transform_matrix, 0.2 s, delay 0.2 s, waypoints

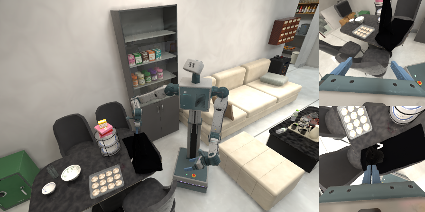R 455 -483 1149, 20 -12 -97, -90 -41 -14, 3. L 665 27 1100, 1 -83 -56, -94 19 -29, 110. Camera 1448 114 2162, -79 -28 -55, -28 96 -8
right matrix: 0.383 -0.901 0.204 0.455 -0.904 -0.411 -0.119 -0.483 0.191 -0.139 -0.972 1.149; gripper: 0.003
left matrix: -0.345 -0.939 0.005 0.665 -0.531 0.190 -0.826 0.027 0.774 -0.287 -0.564 1.100; gripper: 0.110

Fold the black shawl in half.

right matrix: 0.388 -0.897 0.211 0.455 -0.901 -0.417 -0.119 -0.483 0.195 -0.144 -0.970 1.148; gripper: 0.002
left matrix: -0.345 -0.938 0.005 0.665 -0.530 0.190 -0.826 0.027 0.775 -0.288 -0.563 1.099
